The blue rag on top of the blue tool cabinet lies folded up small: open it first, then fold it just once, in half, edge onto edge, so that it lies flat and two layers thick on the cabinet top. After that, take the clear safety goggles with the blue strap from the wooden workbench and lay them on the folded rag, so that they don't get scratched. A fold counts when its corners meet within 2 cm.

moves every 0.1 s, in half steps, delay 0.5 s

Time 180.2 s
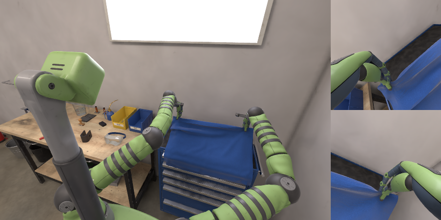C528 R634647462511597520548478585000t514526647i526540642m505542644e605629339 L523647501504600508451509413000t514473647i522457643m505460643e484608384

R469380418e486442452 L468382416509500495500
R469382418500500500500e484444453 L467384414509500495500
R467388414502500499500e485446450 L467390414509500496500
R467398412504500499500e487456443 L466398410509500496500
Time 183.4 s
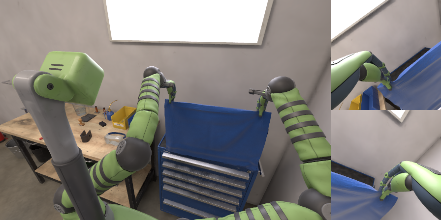C528 R619595419513596524547472584000t514526647i526540642m505542644e601605307 L508595458513596524453528416000t514473647i522457643m505460643e475585338

hold
hold
hold
hold
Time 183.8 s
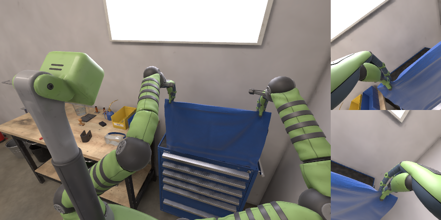C528 R619595419513596524547472584000t514526647i526540642m505542644e601605307 L508595458513596524453528416000t514473647i522457643m505460643e475585338

hold
hold
hold
hold
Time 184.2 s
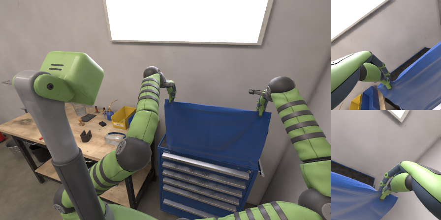C528 R619595419513596524547472584000t514526647i526540642m505542644e601605307 L508595458513596524453528416000t514473647i522457643m505460643e475585338

hold
hold
hold
hold
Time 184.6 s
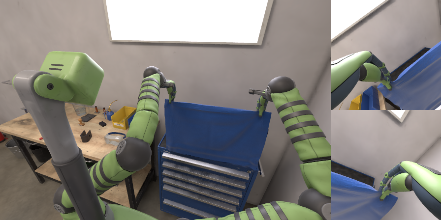C528 R619595419513596524547472584000t514526647i526540642m505542644e601605307 L508595458513596524453528416000t514473647i522457643m505460643e475585338

hold
hold
hold
hold
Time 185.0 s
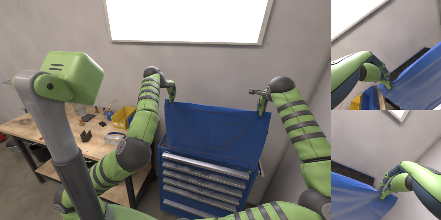C528 R619595419513596524547472584000t514526647i526540642m505542644e601605307 L508595458513596524453528416000t514473647i522457643m505460643e475585338

hold
hold
hold
R492510501501500497500 L492508501502500499500
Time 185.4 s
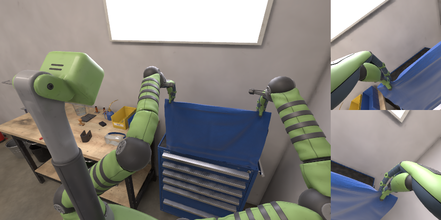C528 R619595419513596524547472584000t514526647i526540642m505542644e601605307 L508595458513596524453528416000t514473647i522457643m505460643e475585338

R486526503503500497500 L486520503504500499500
R482544509505500496500 L482534509506500498500e509512490
R484552519507500497500 L482540520507500495500e509514496
R496546544507500497500 L493536543509500495500
R510534571509500495500e511524541 L507530570511500494500
R520528593511500494500e510522560 L522526592511500494500
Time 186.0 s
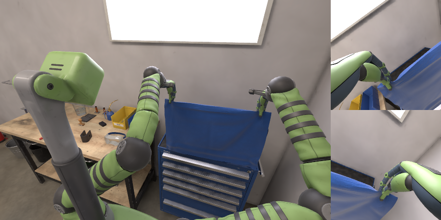C528 R619596419514596524547472584000t514526647i526540642m505542644e601605306 L508596458513596524453528416000t514473647i522457643m505460643e475585337

R528530601511500494500e509524569 L528532603511500494500
R530544602512500493500e510534567 L531546604511500494500
R531558599512500493500e512542566 L530560602511500494500
R531572597511498494500e513552563 L531574599511500494500
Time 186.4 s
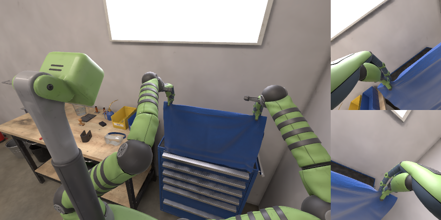C528 R618604424515595528547468583000t514526647i526540642m505542644e603609307 L506602462516595528454532417000t514473647i522457643m505460643e477587339

R531580597511498494500e513556562 L531582599511500494500
R528586596511500494500e510560560 L531590597511500494500
R527590593511500494500e508562561 L527594594511500494500
R525592589511500494500e506566560 L527596593511500494500
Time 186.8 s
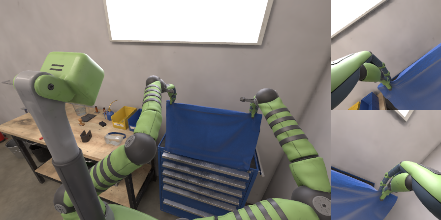C528 R623610440518593533545462581000t514526647i526540642m505542644e605614318 L511608479518593533455538419000t514473647i522457643m505460643e480590351

R526594586511500494500e503568559 L526598591511500494500
R526596586511500494500e500570562 L527600588511500494500
R526598584511500494500e497572561 L526602586511500494500
R525600583511500494500e494574562 L526604584511500494500
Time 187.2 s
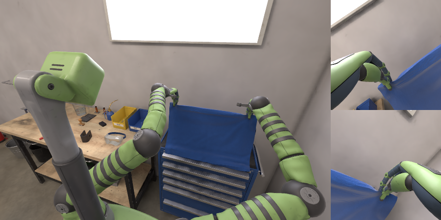C528 R629623456521590538544457579000t514526647i526540642m505542644e607623328 L517621495521590538456543421000t514473647i522457643m505460643e483596364

R525600583511500494500e488574564 L526604584511500494500
R525600583511500494500e483574568 L526604584511500494500
R525600583511500494500e478574571 L524604585511500494500
R524600581511500494500 L524604585511500494500
